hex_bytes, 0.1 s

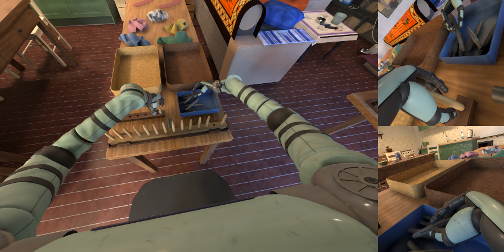R 42 538 474, -72 57 -39, -47 0 88, 4, tips 13 31 104, 20 46 105, 4 48 105. L -139 523 374, 0 100 0, -38 0 -92, 26, tips 12 -20 104, 20 -59 105, 5 -59 105. Base. Camera 594, 2 89 46, 100 -2 0

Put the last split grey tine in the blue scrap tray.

800800800800800800FFF7FA7C380D81382A8167FF825817800800800800800800C828067E7800800820800800820800800800800
